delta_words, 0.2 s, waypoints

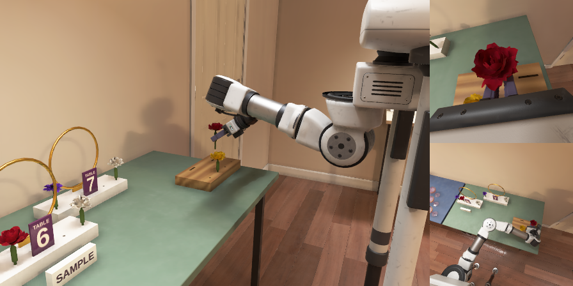R 11 370 1389, -74 60 30, 37 0 93, 11. Base. Camera 1342, 1 27 96, 100 -2 0

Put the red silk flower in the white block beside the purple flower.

R left 43 up 9 near 31 ccw 1 tipright 1 close 10 B500500500
